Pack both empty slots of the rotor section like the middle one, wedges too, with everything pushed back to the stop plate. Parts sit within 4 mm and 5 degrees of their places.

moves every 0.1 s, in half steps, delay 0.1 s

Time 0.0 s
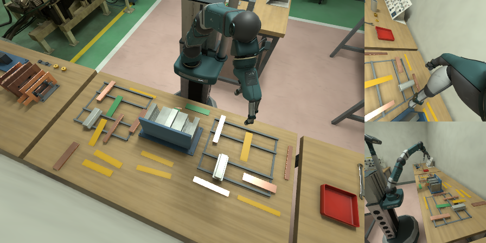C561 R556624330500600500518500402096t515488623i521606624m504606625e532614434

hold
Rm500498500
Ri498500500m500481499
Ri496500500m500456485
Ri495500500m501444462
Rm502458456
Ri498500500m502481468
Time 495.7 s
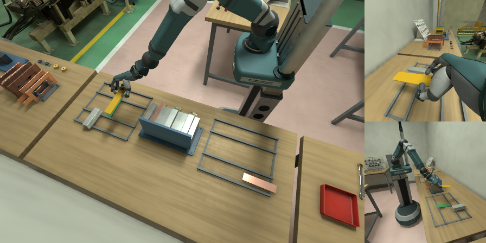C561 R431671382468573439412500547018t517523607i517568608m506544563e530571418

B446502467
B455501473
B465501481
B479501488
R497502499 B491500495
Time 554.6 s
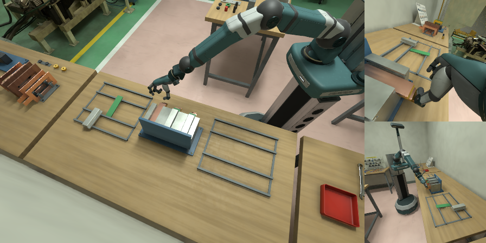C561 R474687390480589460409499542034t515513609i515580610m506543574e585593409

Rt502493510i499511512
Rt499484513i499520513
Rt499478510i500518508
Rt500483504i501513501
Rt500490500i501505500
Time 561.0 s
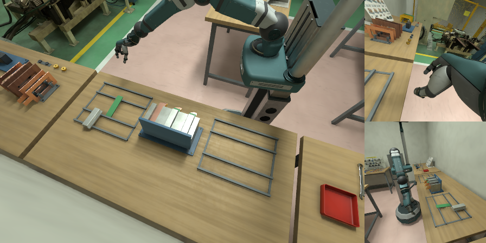C561 R416682460469589467425499566031t515515625i515578625m506544575e528589446

R489512449500492500500
R485520423500488500500
R481524410500486500500
R482528401501484502500
R486528395503484501500
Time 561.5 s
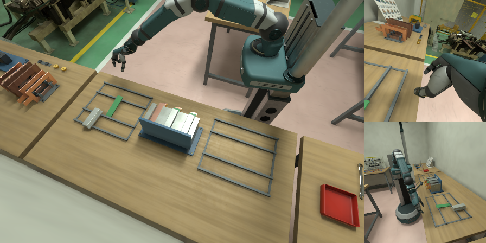C561 R412687444473590465420499560031t515515625i515578625m506544575e526593441

R490526394502484499500
R492526393500484500500
R494528394501484502500
R497526396501484502500
R499524401500484500500
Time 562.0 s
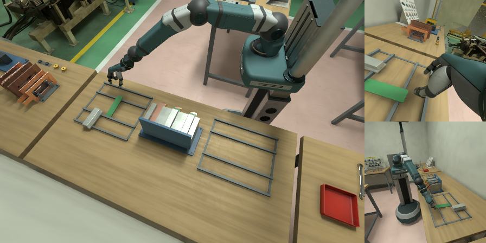C561 R410694418478590462412498547031t515515625i515578625m506544575e523601430

R502522411500486500500
R504516435500490500500
R504510461500494500500
R502504480
R501502489
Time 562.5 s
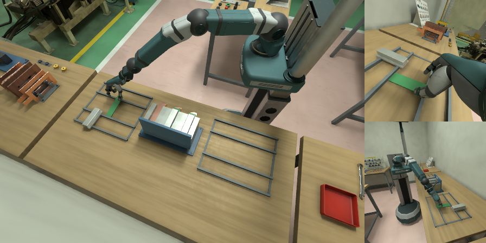C561 R410698401481590461408498539031t515515625i515578625m506544575e523607422

hold
hold
hold
R498524494499500503500
R497546491
R497552492
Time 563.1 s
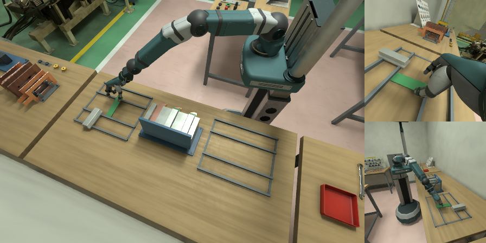C561 R410699400481590460408497539031t515515625i515578625m506544575e523608421

R497536499
R501518502
R501506502
hold
hold
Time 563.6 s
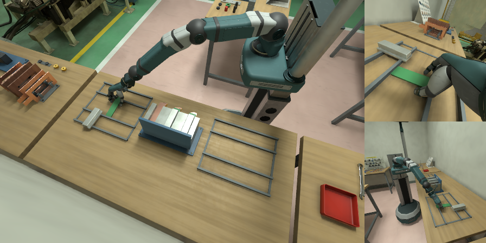C561 R410708399480590460408497539031t515515625i515578625m506544575e522616421

Rt500506500i500495500
hold
Ri500495500
Rt500505500i500495500
Rt500505500
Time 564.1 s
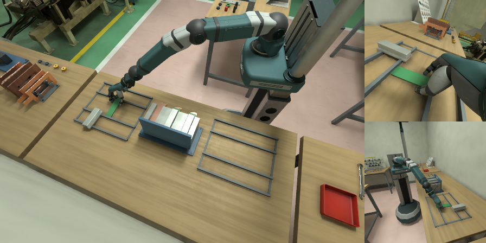C561 R410708399480590460408497539023t515520625i515573625m506544575e522616421

Rt500505500i500495500
Rt500500499i500498500
Rt500504499i500496499m500500499
R500496500t500507498i501494498m500500497
R500480500i501494499
R502458499m500500497
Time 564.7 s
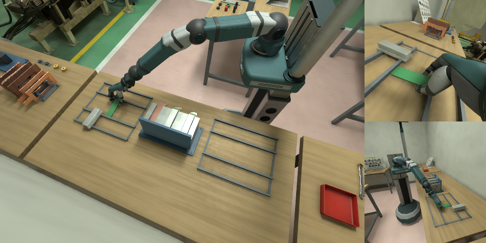C561 R410707399480590460408497539018t515524624i515570625m506544573e522616421

R504432499m500500497
R513414494498500501500t501506499m500500497
R541418482497500503500m500500497
R572436470493500504500
R591452463491498505500m500500497
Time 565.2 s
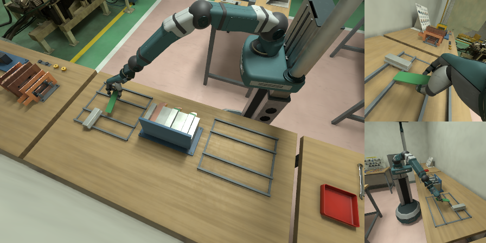C561 R415690397479588458408496539018t515524624i515570625m506544568e525598420

R599460461491498505500
R599464463491498505500
R599464463491498503500m500501498
R603462466491498503500
R603462468491498503500
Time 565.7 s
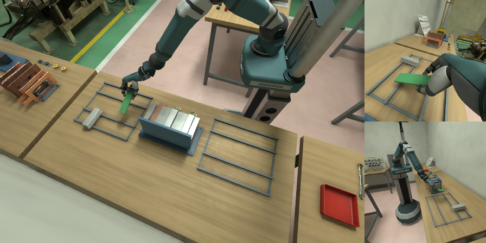C561 R440679388474584452408494538018t515524624i515570625m506544565e536574417

R604464472489498506500
R605466474489498506500
R606478476489498504500
R605490480489498504500
R594500484489498504500
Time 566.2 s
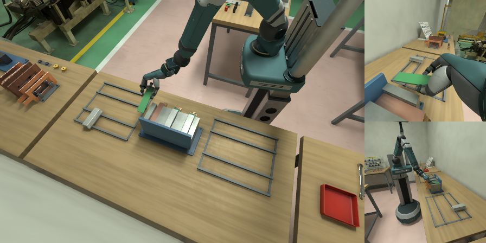C561 R466671382471577444408493538018t515524624i515570625m506545564e549558415

R574502488492498503500
R541502491
R515502493
hold
R501500497498500501500
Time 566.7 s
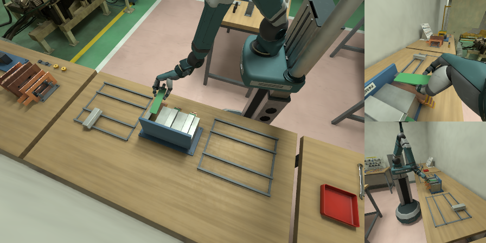C561 R479671380470574440407493537018t515524624i515570625m506545564e553554414

hold
hold
R500518500496502501500
R502534499491504505500
R503534501491504505500
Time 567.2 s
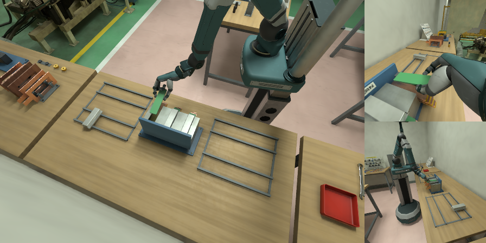C561 R479673380469573439408493538018t515524624i515570625m506545564e552555413

R501522502493502504500
R501512502
hold
R500502500498500501500
hold
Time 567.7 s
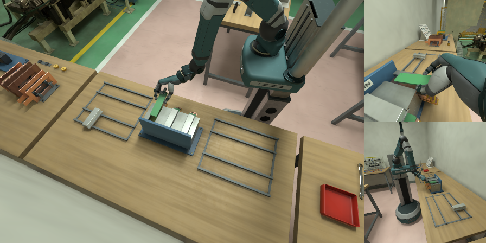C561 R479677380466569436409492540018t515524624i515570625m506545564e547561411

hold
hold
R500506500499500503500t502505499i500493498
R501514502497502503500
R503520501489504506500
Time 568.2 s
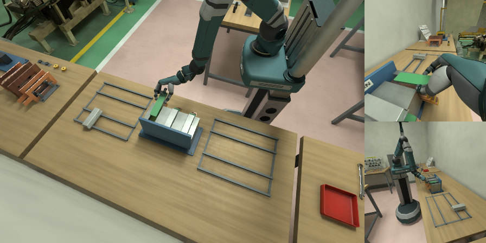C561 R479678380465568436409491540018t516524624i515570625m506545564e546562411

R503522501484506508500
R503518501487506506500
R501512502
R500504500500500500500
R502502499504498499500t500507499i501495499
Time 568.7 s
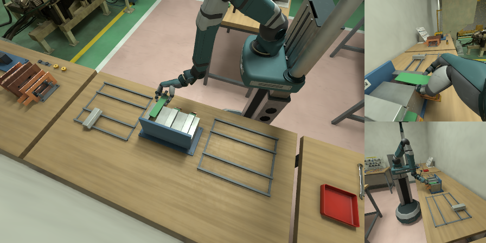C561 R479682380460561432411491544019t516523624i515569625m506545564e541568410

R501500497508496497500
R502500499507496496500
R500498500509496495500
R500500500509496495500
R500504500
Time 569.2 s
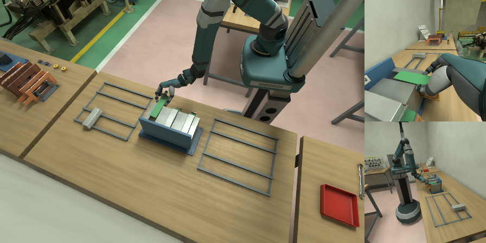C561 R479683380464567435409491541018t516524624i515570625m506545564e542567410

R500510500500500500500
R500516500497502499500
R500518500497502497500t499505499i501493499
R498518501499502492500
R496516501501502489500
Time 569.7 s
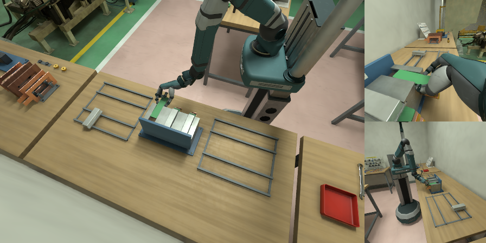C561 R479686380465567435409493542018t516524624i515570625m506545564e541568409

R498510501502500493500
R501502502501500497500
R501500502
hold
hold
hold
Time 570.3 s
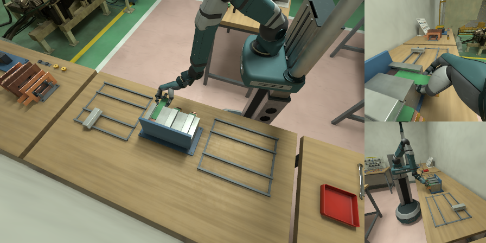C561 R479688380468569436409497542020t515523624i515570625m506545564e541568410

Rt500503500i500497500
Rt499500500i500499500
Rt500498500i500502500
Rt500496500i500504500
Rt500492500i500508500m500499502
Ri500508500m500499505
Ri500505500m500499507
Rm500500506
Rm500500505
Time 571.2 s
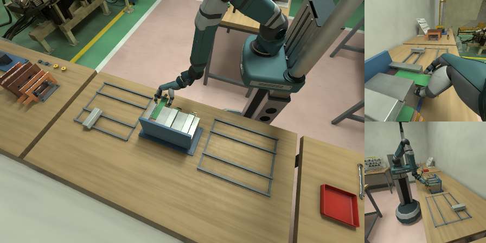C561 R479688380468569436409497542031t515515624i515579625m506543570e541568410

hold
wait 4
R504500513500502500500
R516500535500506500500
R526500561500510500500
R535500581500514500500
